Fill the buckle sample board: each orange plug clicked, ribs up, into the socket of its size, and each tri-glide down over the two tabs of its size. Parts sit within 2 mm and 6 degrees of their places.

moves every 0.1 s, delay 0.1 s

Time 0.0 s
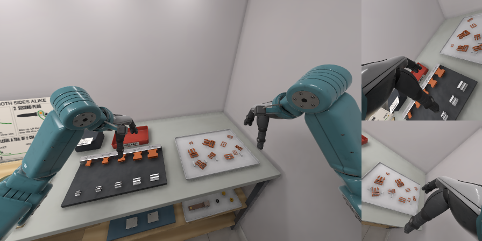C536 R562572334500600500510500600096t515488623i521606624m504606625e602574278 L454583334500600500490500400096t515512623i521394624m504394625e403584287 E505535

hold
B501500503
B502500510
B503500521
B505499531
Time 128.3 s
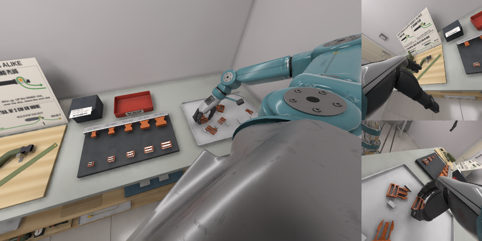C551 R527625351500600500407500463039t515520624i524573625m506573625e594537327 L385573255500600500575500434096t515512623i521394624m504394625e393575187 E451552

hold
Ri499487497m499488496
Rt501513497i500494499m500494498
Rt500499500i500501500m501500500
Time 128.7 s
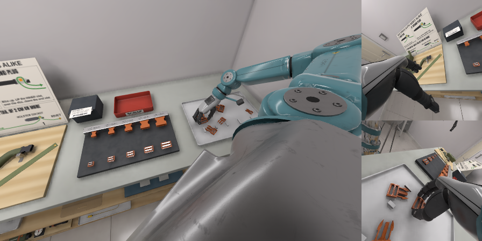C551 R527625351500600500407500463036t515521624i523573625m506573625e594537327 L385573255500600500575500434096t515512623i521394624m504394625e393575187 E451552

Rt500499500m501501500
Rt500498500i500502500m500502500
Rt500499500i500502500m500502500
Rt500498500i500502500m500502500
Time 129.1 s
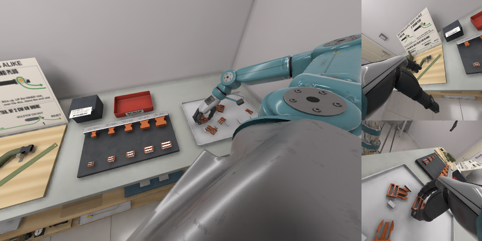C551 R527625351500600500407500463041t515519624i524575625m507575625e594537327 L385573255500600500575500434096t515512623i521394624m504394625e393575187 E451552

hold
Ri500501500m500501500
R500501500t500499500i500501500m500501500
R500502500500500501500t500499500i500501500
R500502500499500502500
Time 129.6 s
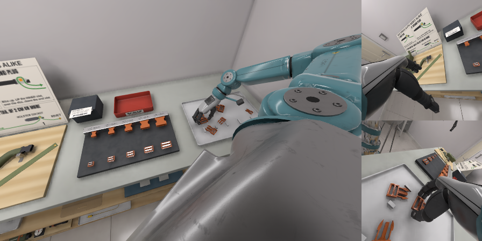C551 R527625351499600500407499463045t515517624i524577625m507577625e594537327 L385573255500600500575500434096t515512623i521394624m504394625e393575187 E451552

R501502500t500499500
hold
Rt501499501
hold
hold
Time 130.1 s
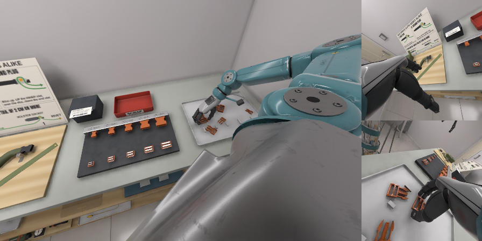C551 R527625351498600499407498463046t515517624i524577625m507577625e594537327 L385573255500600500575500434096t515512623i521394624m504394625e393575187 E451552

Rt500505500i500495500m500495500
hold
Rm500495500
Rt500501500i500496500m500495500
Rt501502500i500499500m500499500
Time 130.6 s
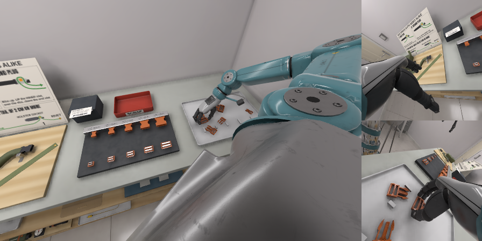C551 R527625352498600499407498463040t515518625i524573625m507573625e594537327 L385573255500600500575500434096t515512623i521394624m504394625e393575187 E451552

Rt501507499i500498500m500498499
Rt501513498i500496499m499496498
Rt501515497i499495499m499495498
Ri499494499m500494499
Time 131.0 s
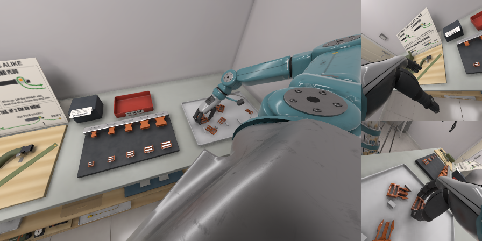C551 R527625352498600499407498463038t515519624i524572625m506572625e594537327 L385573255500600500575500434096t515512623i521394624m504394625e393575187 E451552

R499501499t501514498
R499499499
R499496500
R500492500
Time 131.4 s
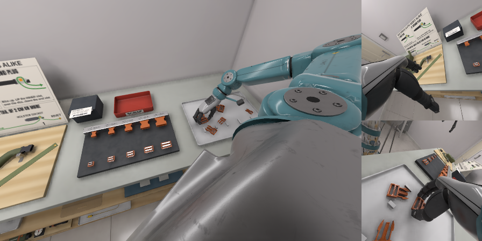C551 R527625351498600499407498463037t515520624i523572625m507572626e594537326 L385573255500600500575500434096t515512623i521394624m504394625e393575187 E451552

R499491500
R498491499
R498494500
R499497500m499493498
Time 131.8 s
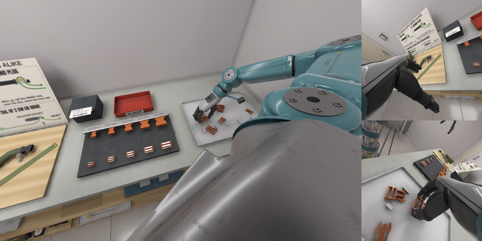C551 R527621351498600499407498463037t515520624i523572625m507572626e595536325 L385573255500600500575500434096t515512623i521394624m504394625e393575187 E451552

hold
hold
hold
R496497497
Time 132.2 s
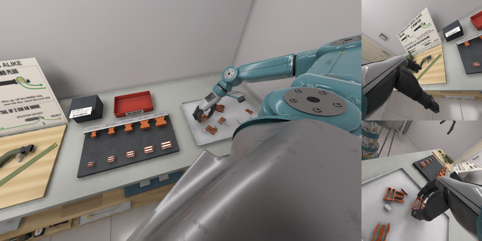C551 R526621351498600499407498463037t515520624i523572625m506572626e595536325 L385573255500600500575500434096t515512623i521394624m504394625e393575187 E451552

R491494493
R484491489501501500500
R477491486501502500500
R472494483500502501500
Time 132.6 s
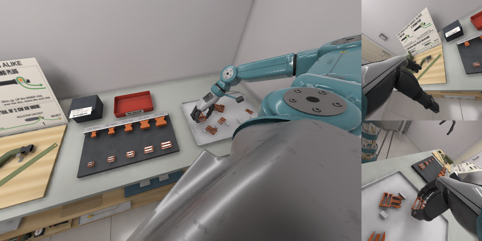C551 R521618348498600500407498464037t515520624i523572625m506572626e595536326 L385573255500600500575500434096t515512623i521394624m504394625e393575187 E451552

R469498481500502501500
R466499480500502501500
R465499478500502500500
R463499478501503500500
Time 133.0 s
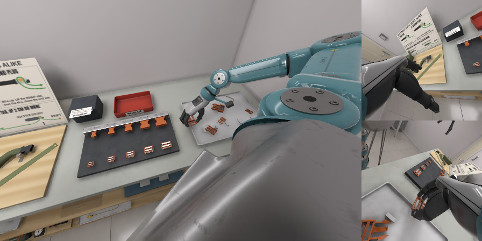C551 R507617339497600500406497466037t515520624i523572625m506572626e589537331 L385573255500600500575500434096t515512623i521394624m504394625e393575187 E451552

R463499479501503501500
R462497482500502501500e474505519
R462497484500502501500
R461501486500502501500e465506521
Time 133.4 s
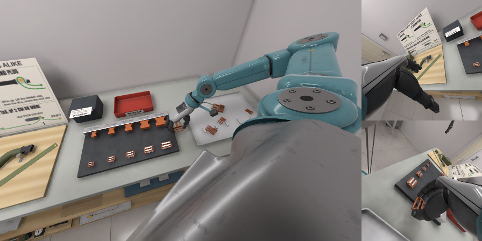C551 R491616331497600501405497470037t515520624i523572625m506572626e578540339 L385573255500600500575500434096t515512623i521394624m504394625e394574186 E451552

R460504488500502500500
R459503491
R462503489500502500500
R466503490
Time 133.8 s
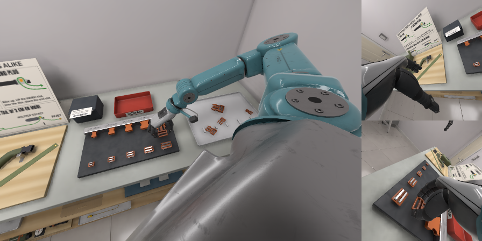C551 R474618326497600502404498472037t515520624i523572625m506572626e561544347 L385574255500600500575500434096t515512623i521394624m504394625e393575187 E451552

R470504492
R477505495500500501500t500513498
R485505498
R493503500
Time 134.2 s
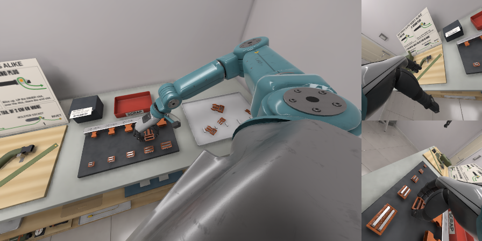C551 R462620323497600502404497473037t515520624i523572625m506572626e550547350 L385574255500600500575500434096t515512623i521394624m504394625e393575187 E451552

hold
hold
hold
R500500501
R499500503
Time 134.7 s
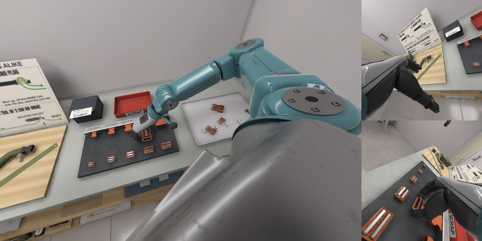C551 R461620323496600502404497473037t514520624i523572625m506572626e550548350 L385574255500600500575500434096t515512623i521394624m504394625e393575187 E451552

R499500504
R499499505
R499500505
R499500506
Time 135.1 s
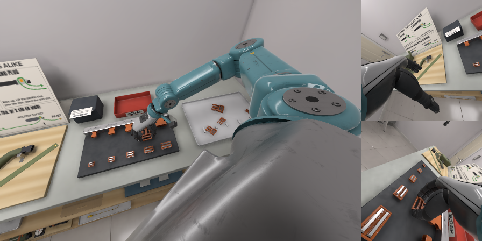C551 R460620325496600502404497473037t514520624i523572625m506572626e550547350 L385574255500600500575500434096t515512623i521394624m504394625e393575187 E451552

R499500505
R499500504
hold
R500500502
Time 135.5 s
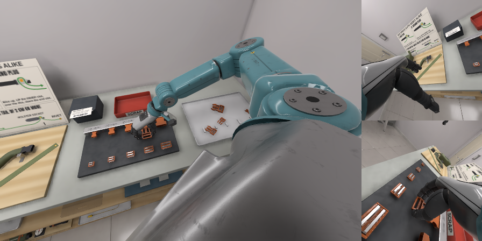C551 R460620327496600502404497473037t514520624i523572625m506572626e549547350 L385574255500600500575500434096t515512623i521394624m504394625e393575187 E451552

hold
hold
R499501503
R498501504t500519496i499490498m500489497
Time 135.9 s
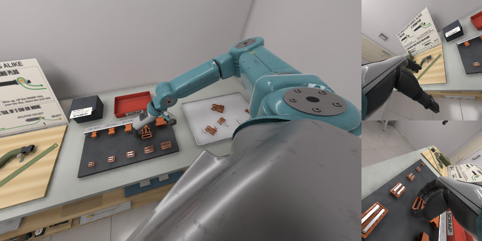C551 R460620327496600502404497472037t514520624i523572625m506573626e549547350 L385574255500600500575500434096t515512623i521394624m504394625e393575187 E451552

R497500506t501523494i499488497m500488495
R497500508t500524494i499487497m500486495
R497500508
R497499508m499487496
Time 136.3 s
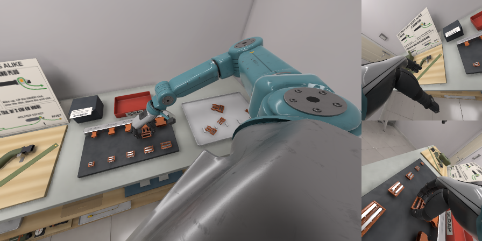C551 R459621329497600501404497472036t516520624i524571625m507572625e548547350 L385574255500600500575500434096t515512623i521394624m504394625e393575187 E451552

R498499507
hold
hold
R499500504
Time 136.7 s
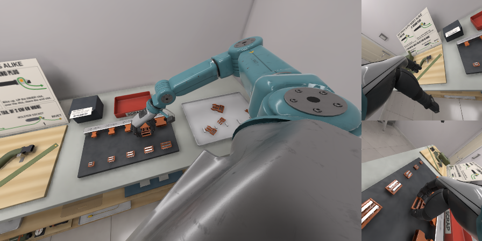C551 R458620330497600501404497473036t515520624i524571625m507572625e548547350 L385574255500600500575500434096t515512623i521394624m504394625e393575187 E451552

R498500506
R498499507
R497499509
R497500509
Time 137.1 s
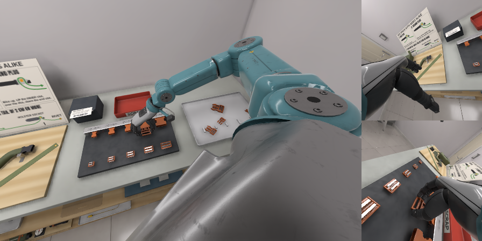C551 R458620332497600501404497473036t515520624i524571625m507572625e548546350 L385574255500600500575500434096t515512623i521394624m504394625e393575187 E451552

R497500508
R497500507
R498500506
R499500505
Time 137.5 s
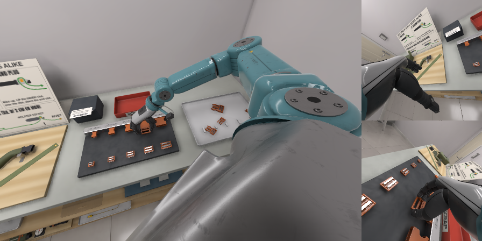C551 R457620334497600501404497472036t516520625i524571625m507571625e547546350 L385574255500600500575500434096t515512623i521394624m504394625e393575187 E451552

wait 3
R498500504
R498501505
hold
Rt498525494
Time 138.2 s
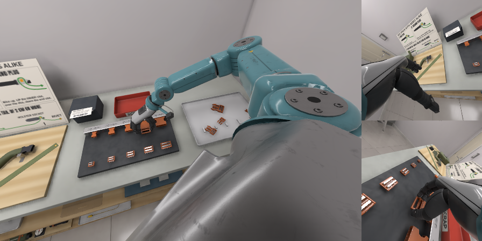C551 R457620334497600501404497472036t516520625i524571625m507571625e547546351 L385574255500600500575500434096t515512623i521394624m504394625e393575187 E451552

R498501505
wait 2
R499501503
R500500501
R500500499
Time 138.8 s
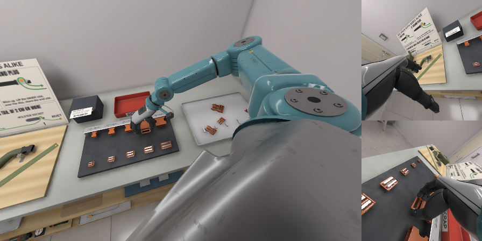C551 R457620334496600501404497473036t515520625i524570625m507571625e548546351 L385574255500600500575500434096t515512623i521394624m504394625e393575187 E451552

R500500497
R501500496
R501500495
R501500495
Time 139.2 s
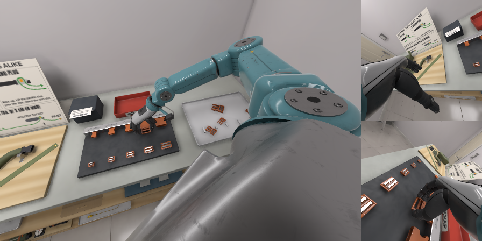C551 R458620333496600502404497473036t513520625i523569625m506571625e548546350 L385574255500600500575500434096t515512623i521394624m504394625e393575187 E451552

hold
Rt503526493i500495499
hold
Rt502520496i500496500m500490497
Rt501507499i500499500m500496499
Rt500499500i500501500m500501500
R500502497t500499500i500502500
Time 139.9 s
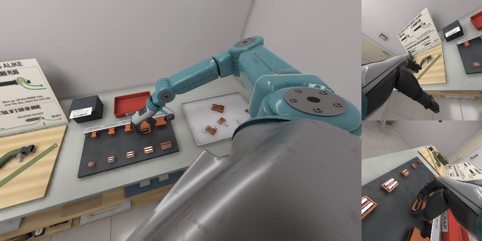C551 R458620332496600502404496473035t512519625i523566624m506572626e549546350 L385574255500600500575500434096t515512623i521394624m504394625e393575187 E451552

Rt500498500i500503500m500502500
Rt501498500i500504500m500502500
Rt501496500i500508501m500506500
Rt502491500i500515501m500510500
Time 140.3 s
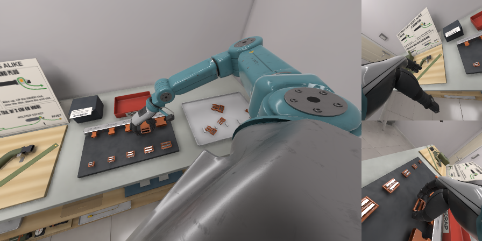C551 R458620332496600502404497473042t512516625i523571624m506575626e548546350 L385574255500600500575500434096t515512623i521394624m504394625e393575187 E451552

Rt502492500i500516501m500510500
Ri500510500
Rt502498500
hold
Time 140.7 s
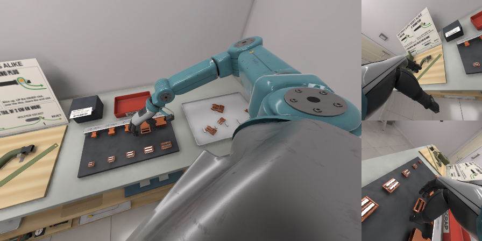C551 R458620332496600502404497473062t515508625i523585625m506585626e548546350 L385574255500600500575500434096t515512623i521394624m504394625e393575187 E451552

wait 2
R500497500
R500494500
R501490499
R503488498
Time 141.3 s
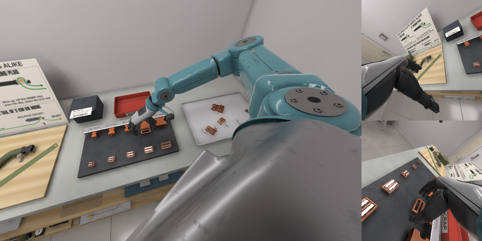C551 R458618331496600502404497473062t515508625i523585625m506585626e549546350 L385574255500600500575500434096t515512623i521394624m504394625e393575187 E451552

R505488497
R508490497
R508494497
R506497498
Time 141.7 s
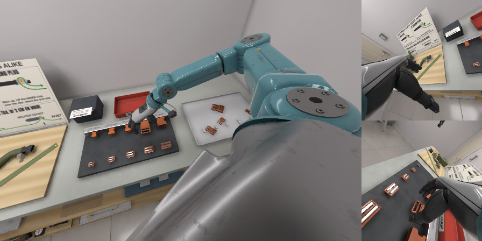C551 R461613330496600502404497473062t515508625i523585625m506585626e552544350 L385574255500600500575500434096t515512623i521394624m504394625e393575187 E451552

R503498498
hold
R500500500
hold
R501500500
R506500501500499500500
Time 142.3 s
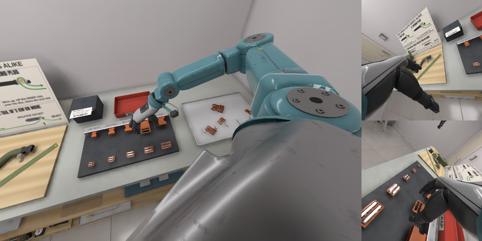C551 R462613330496600502404497473062t515508625i523585625m506585626e553544350 L385574255500600500575500434096t515512623i521394624m504394625e393575187 E451552

R513500503500498499500
R522499506500496499500
R530498508499495499500
R537499509499494499500
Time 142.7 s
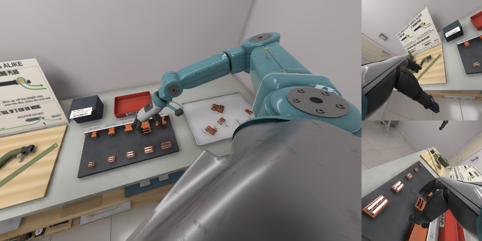C551 R469613332497600502405498469062t515508625i523585625m506585626e562542347 L385574255500600500575500434096t515512623i521394624m504394625e393575187 E451552

R541501510499493498500
R541502512500493498500
R539501513500492498500
R538500513500490499500
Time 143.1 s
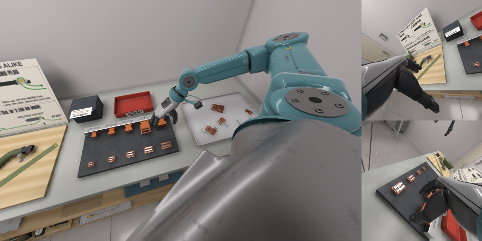C551 R486613336499600501409499459062t515508625i523585625m506585626e576540341 L385574255500600500575500434096t515512623i521394624m504394625e393575187 E451552

R538500514500489499500
R538500516500488499500
R538500519500487500500
R537500521500487500500
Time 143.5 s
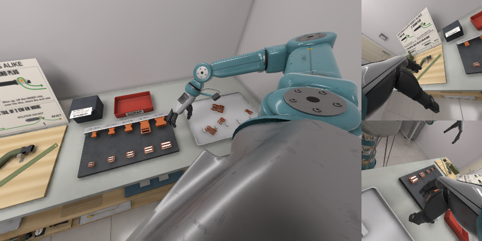C551 R503613343500600500417500445062t515508625i523585625m506585626e584538336 L385574255500600500575500434096t515512623i521394624m504394625e393575187 E451552

R537501523500487499500
R537502523500486499500
R537503522500486499500
R536502522500487499500
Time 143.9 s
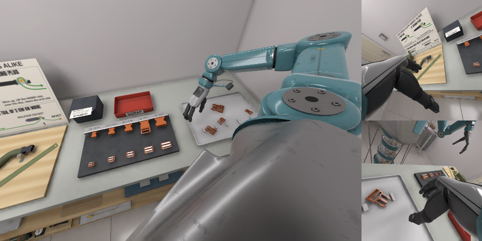C551 R519613352499600500429499429062t515508625i523585625m506585626e586538334 L385574255500600500575500434096t515512623i521394624m504394625e393575187 E451552

R536502522501487500500
R536503522501487500500
R537504522500487499500
R536506521500487499500
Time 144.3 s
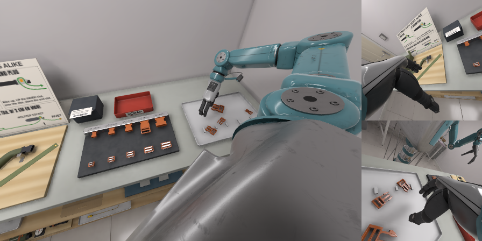C551 R535614361499600500444499417062t515508625i523585625m506585626e586538334 L385574255500600500575500434096t515512623i521394624m504394625e393575187 E451552

R534508521500489499500
R531512519500491499500
R526515517500493499500
R519513513500495500500
